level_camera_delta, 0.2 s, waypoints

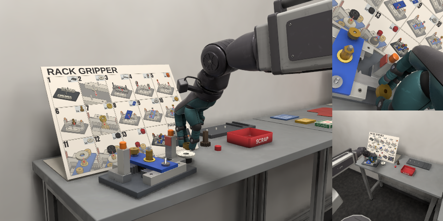R 50 197 719, 1 100 0, -47 0 88, 17, tips 14 30 122, 24 61 122, 6 62 122, -8 28 65, -17 31 56. Camera 280, 0 16 99, 100 1 0

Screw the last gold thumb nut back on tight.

R469489474499466501485t502518494i499492498m500491496r500500498l501500501
